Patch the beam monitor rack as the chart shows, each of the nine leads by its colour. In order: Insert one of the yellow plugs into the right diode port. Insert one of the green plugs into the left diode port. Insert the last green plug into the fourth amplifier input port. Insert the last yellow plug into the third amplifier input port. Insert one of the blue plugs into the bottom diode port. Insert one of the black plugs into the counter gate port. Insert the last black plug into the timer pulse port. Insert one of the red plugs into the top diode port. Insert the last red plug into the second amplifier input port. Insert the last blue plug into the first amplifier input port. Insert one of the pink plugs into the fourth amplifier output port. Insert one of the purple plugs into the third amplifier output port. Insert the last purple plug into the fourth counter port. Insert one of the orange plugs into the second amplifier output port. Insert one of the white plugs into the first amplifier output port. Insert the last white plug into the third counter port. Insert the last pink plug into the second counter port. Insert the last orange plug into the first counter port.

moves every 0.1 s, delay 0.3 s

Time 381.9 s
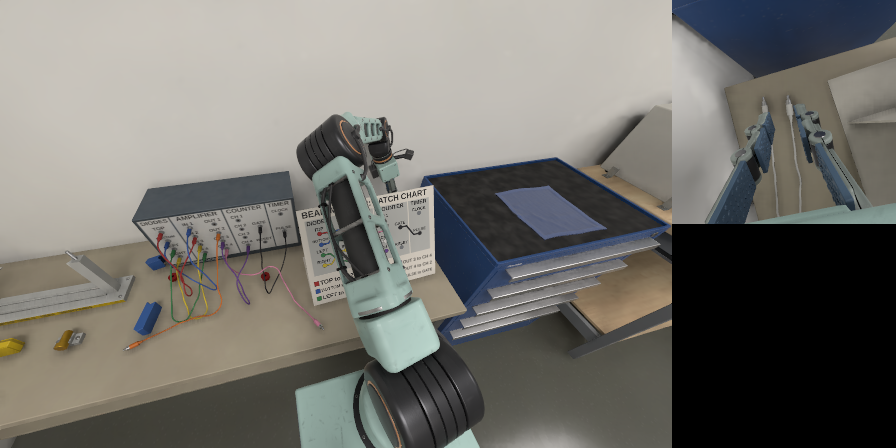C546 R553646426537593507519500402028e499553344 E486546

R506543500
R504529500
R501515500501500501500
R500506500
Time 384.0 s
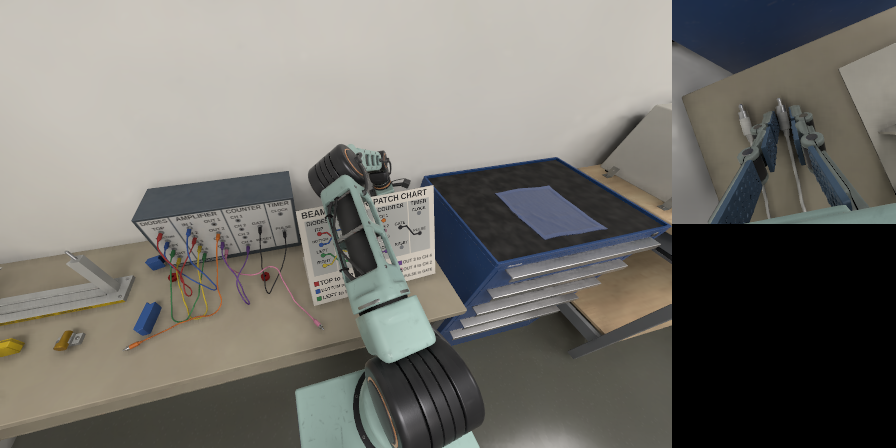C546 R556670426537593504512500401011e501567350 E486546

hold
hold
R500492500
R500481500
R500467500
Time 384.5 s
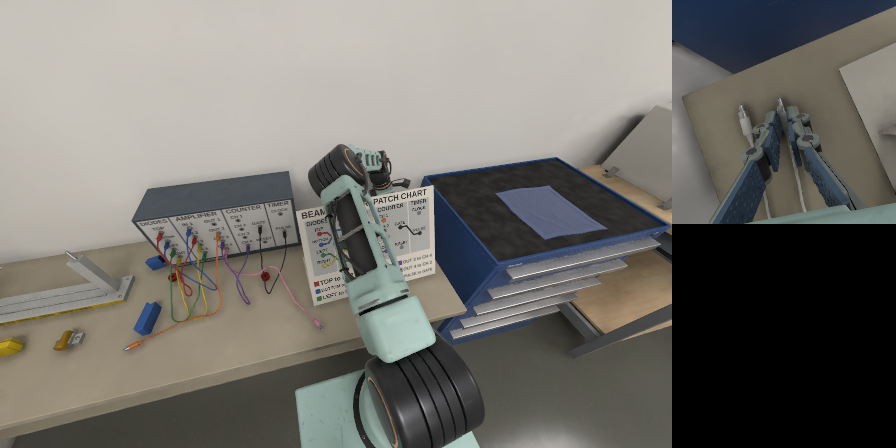C546 R556670426537593504512500401010e501567350 E486546

R501456500500499499500
R501444502500497498500
R502435504500494497500e496472487
R504432508500490495500
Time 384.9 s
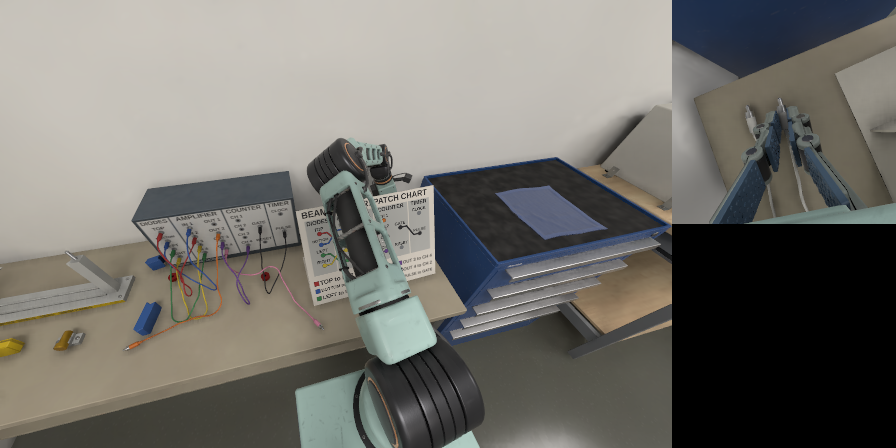C546 R556660426537593505512500401010e501559347 E486546

R505434512501485492500
R507433515503482490500
R508434515504481490500
R508433515504480490500
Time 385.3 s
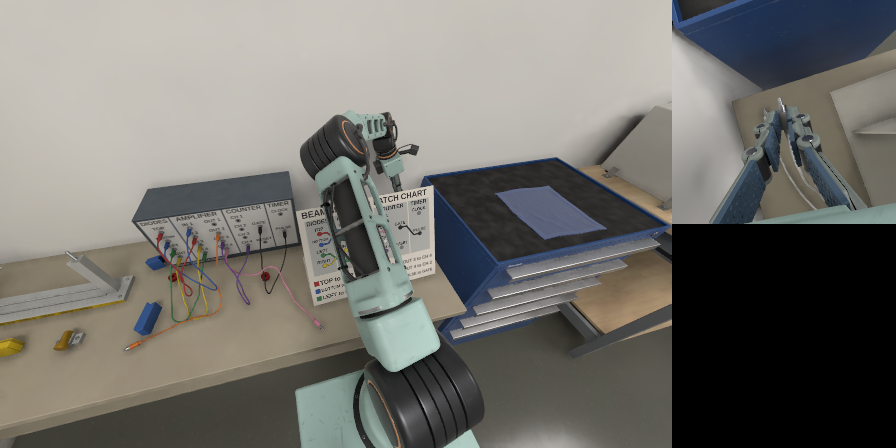C546 R557632429541590511524500403010e499546340 E486546

R509433516505478490500
R509433516506478491500
R509433515507480492500
R507434514507481493500
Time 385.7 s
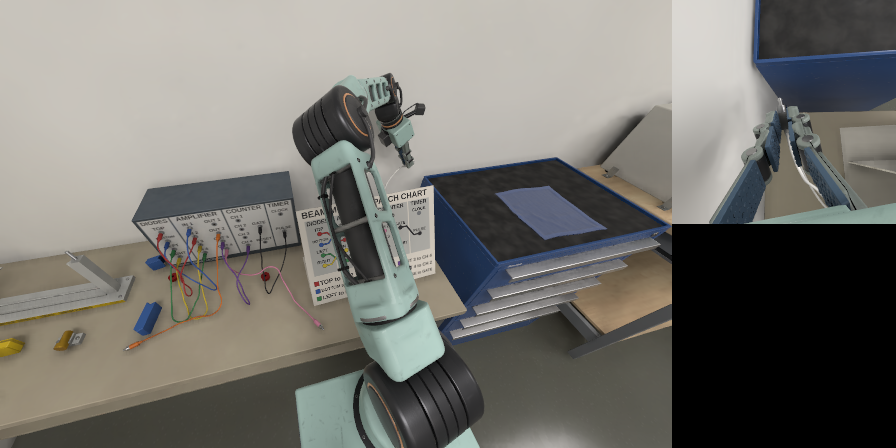C546 R560603436548583529552500415010e501533331 E486546

R505432513507481494500
R500433508505483496500
R494434504503485498500
R486448499501486499500
